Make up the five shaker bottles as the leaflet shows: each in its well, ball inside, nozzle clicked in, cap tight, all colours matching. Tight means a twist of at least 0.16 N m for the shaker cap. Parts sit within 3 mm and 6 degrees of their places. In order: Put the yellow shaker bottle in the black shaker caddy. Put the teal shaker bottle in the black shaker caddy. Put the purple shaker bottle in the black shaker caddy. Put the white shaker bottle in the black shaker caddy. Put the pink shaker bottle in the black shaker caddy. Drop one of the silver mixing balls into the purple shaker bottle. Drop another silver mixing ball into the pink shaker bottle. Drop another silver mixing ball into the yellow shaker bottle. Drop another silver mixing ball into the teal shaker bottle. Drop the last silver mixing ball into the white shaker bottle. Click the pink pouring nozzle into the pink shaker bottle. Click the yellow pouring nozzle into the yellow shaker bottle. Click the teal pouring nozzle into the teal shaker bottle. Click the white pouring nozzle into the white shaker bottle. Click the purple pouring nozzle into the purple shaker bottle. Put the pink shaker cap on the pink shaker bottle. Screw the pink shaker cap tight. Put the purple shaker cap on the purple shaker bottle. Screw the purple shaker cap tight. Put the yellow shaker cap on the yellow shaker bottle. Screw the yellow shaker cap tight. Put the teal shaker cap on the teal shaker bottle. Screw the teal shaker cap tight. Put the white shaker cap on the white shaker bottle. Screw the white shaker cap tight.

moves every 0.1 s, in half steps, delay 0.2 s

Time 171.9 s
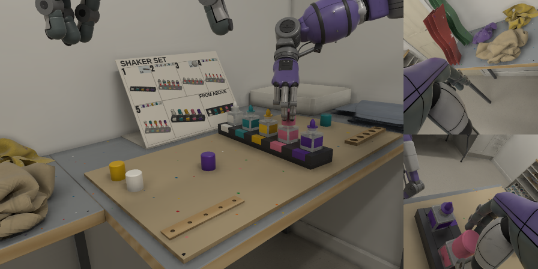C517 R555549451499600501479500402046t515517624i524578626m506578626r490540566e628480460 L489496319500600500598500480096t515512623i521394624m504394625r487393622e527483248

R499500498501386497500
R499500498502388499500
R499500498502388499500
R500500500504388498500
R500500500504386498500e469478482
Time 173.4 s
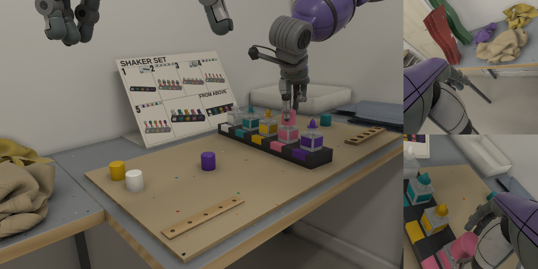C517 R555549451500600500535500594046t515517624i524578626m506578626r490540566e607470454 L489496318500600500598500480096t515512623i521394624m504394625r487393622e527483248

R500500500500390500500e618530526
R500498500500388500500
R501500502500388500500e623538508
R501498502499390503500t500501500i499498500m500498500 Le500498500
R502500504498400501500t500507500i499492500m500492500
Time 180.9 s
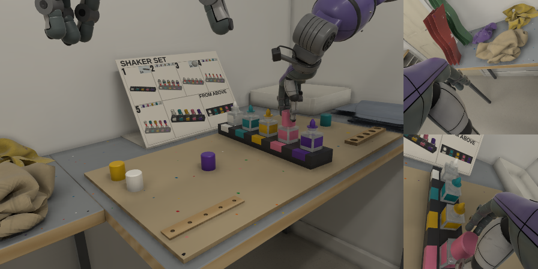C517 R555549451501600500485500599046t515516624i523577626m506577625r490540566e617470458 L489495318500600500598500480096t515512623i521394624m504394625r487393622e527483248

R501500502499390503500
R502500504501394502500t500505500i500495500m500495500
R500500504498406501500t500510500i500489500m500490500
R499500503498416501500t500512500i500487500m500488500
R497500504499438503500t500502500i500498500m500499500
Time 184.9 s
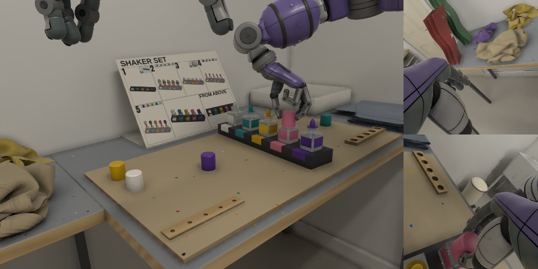C517 R555549451501600500594499467028t514525624i524568625m506568625r490543556e598480451 L489496318500600500598500480096t515512623i521394624m504394625r487393622e527483248

R500500500t507516496i498493498m499493498
R498498501t503507499i499497499m500497499
Rt500499500i500501500m501500500
Rm500501500
R500498500t500498500i500501500m500501500
R500494500t501498500i500502500m500502500
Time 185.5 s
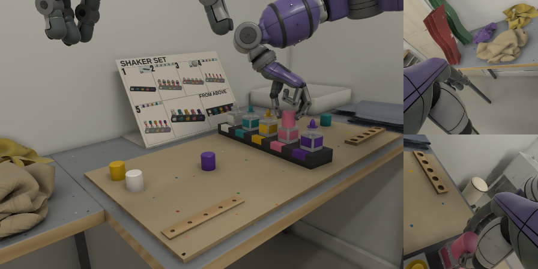C517 R555549451501600500594499467031t514524624i524569625m507570625r490543556e597480451 L489496318500600500598500480096t515512623i521394624m504394625r487393622e527483248

R500478500t501496500i500505500m500504500
R500460500t501493500i500508500m500508500r500498505
R501444497r500499505e504466500
R501438497m500504500r500499505e504450496
R500446500r500499506
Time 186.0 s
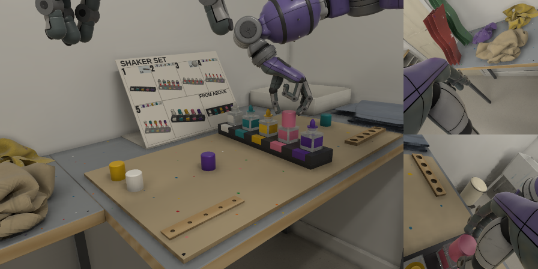C517 R555545451500600500594500466040t514519624i524574625m506575625r490542557e598477451 L489496318500600500598500480096t515512623i521394624m504394625r487393622e527483248

R501464502
R501482502
hold
R500500500r500500501
hold
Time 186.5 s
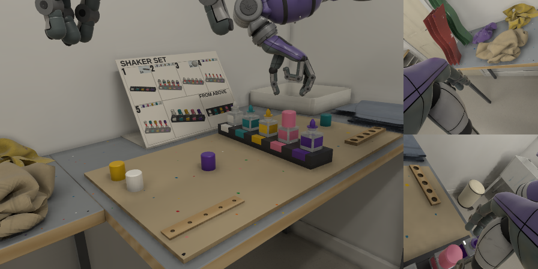C517 R555533451500600500594500466048t515515624i524578625m506578625r490540565e599470451 L489496318500600500598500480096t515512623i521394624m504394625r487393622e527483248

hold
B499501499
B499501497
hold
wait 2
R484504495500484500500
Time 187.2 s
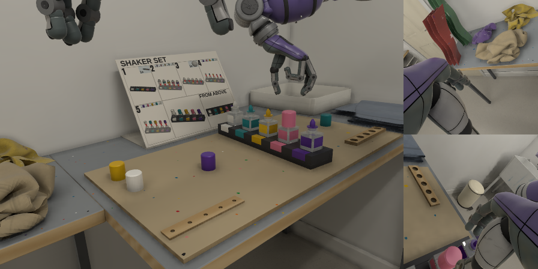C517 R556533451500600500594500466048t515515624i524578625m506578625r490540566e600470451 L489496319500600500598500479096t515512623i521394624m504394625r487393622e526483248

R467508487500468500500
R458512483500460500500e451490469
R458514487500462500500e454488467
R461512488501462502500
R464514487500462500500
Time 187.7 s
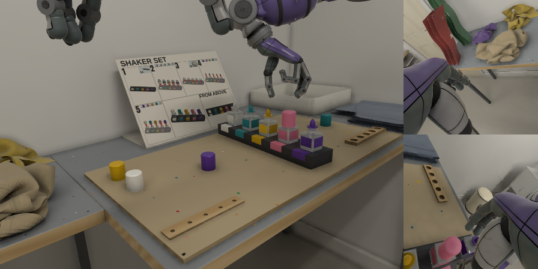C517 R549535449501600500599499487048t515515624i524578625m506578625r490540566e591469445 L489496319500600500598500479096t515512623i521394624m504394625r487393622e526483248

R462514483500460500500
R461514484500460500500
R461514484501460502500
R461516484501460502500
R461516484501460502500
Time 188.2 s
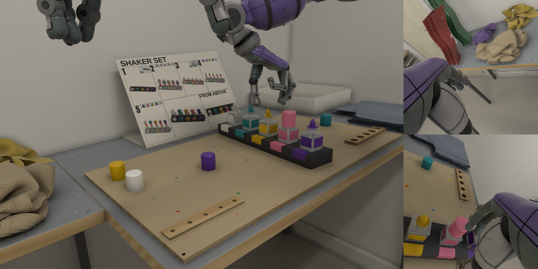C517 R539539445501600499598499521048t515515624i524578625m506578625r490540566e583470439 L489496319500600500598500479096t515512623i521394624m504394625r487393622e526483248

R462514486500462500500
R462514486500462500500
R459514485500460500500i500501500
R458512487501460502500
R458510487501460502500
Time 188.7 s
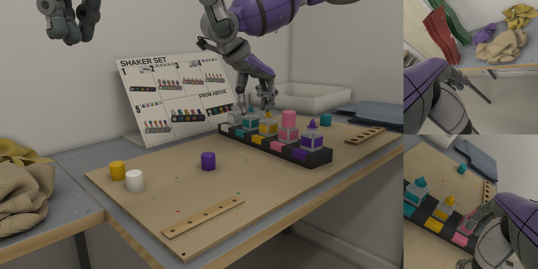C517 R529543441501600500584499554048t515515624i524578625m506578625r490540566e576472432 L489496319500600500598500479096t515512623i521394624m504394625r487393622e526483248

R460512487501462502500
R461512484500462500500
R462514483500460500500
R463512485501460502500
R463514485499460503500
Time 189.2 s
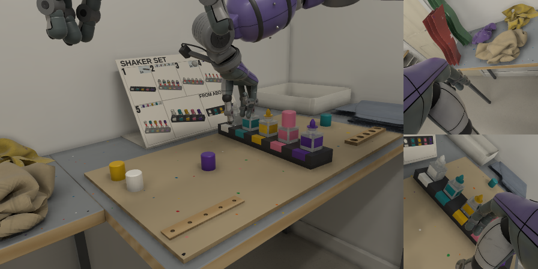C517 R518546437501600500560499580048t515515624i524579625m506578625r490540566e572473427 L489496319500600500598500479096t515512623i521394624m504394625r487393622e526483248

R463516485498462501500
R463518485500462500500e491516491
R462520486501460502500e496516496
R465524488501460502500e497518499
R468526489500460500500e499526503
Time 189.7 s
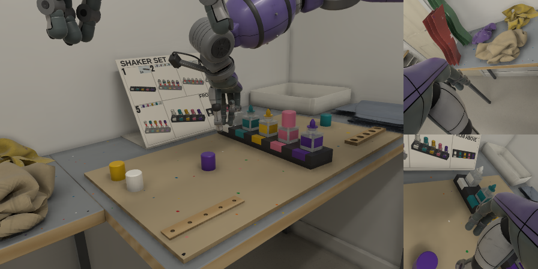C517 R510549434501600500532500595048t515515624i524579625m506578625r490540566e570475425 L489496319500600500598500479096t515512623i521394624m504394625r487393622e526483248

R472528489500460500500e501526506
R479532493499464503500
R487538496499478503500
R493540499
R496528500
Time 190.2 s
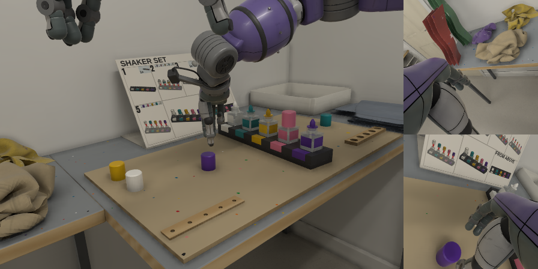C517 R502557431500600500495500600048t515515624i524579625m506578625r490540566e570482425 L489496319500600500598500479096t515512623i521394624m504394625r487393622e526483248

hold
R500500500
R502500499500500500500
hold
hold
